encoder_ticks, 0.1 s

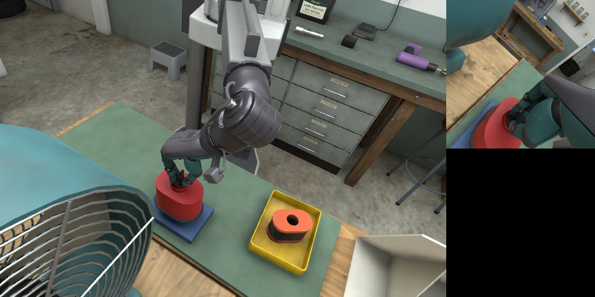R joints -17 91 288 -34 -106 111, 781 113 154, 0 0 -100, -17 -99 0, 9, tips 16 35 122, 24 59 122, 6 59 123, -8 28 64, -17 31 56. Torso joints 706. Camera 1111 240 610, -70 -10 -71, -28 95 13
1855,3080,288,1661,840,3315,9,16,35,122,24,59,122,6,59,123,-8,28,64,-17,31,56,706

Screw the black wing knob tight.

1856,3081,288,1663,837,3318,3,16,34,122,25,59,122,5,59,122,-8,29,64,-17,31,57,706
